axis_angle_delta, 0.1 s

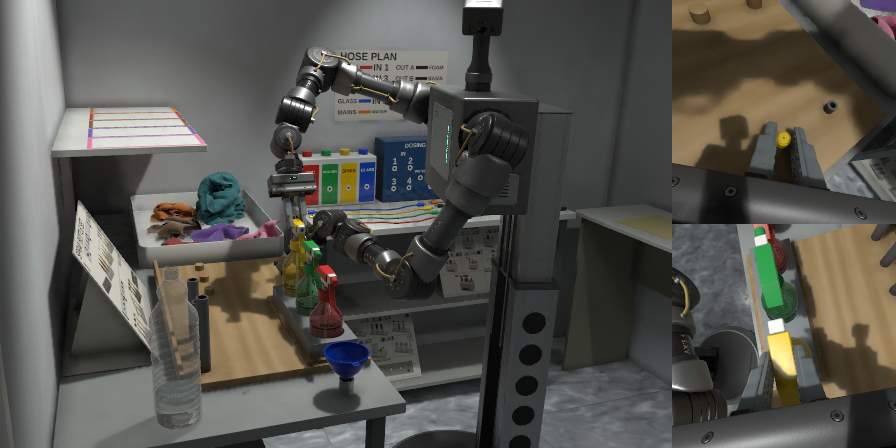R 493 81 238, -14 48 -87, 96 26 0, 22. L 528 -136 49, 61 -36 -71, -51 -86 0, 16. Base. Camera 511 1618 695, -7 -96 -29, -100 7 2

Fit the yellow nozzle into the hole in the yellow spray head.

right position: 0.0 0.0 0.0; gripper: 0.0
left position: 0.0 0.0 0.1; rotation: -0.82 -0.29 -0.50 0.1; gripper: 0.0
base: 0.0 0.0 0.0
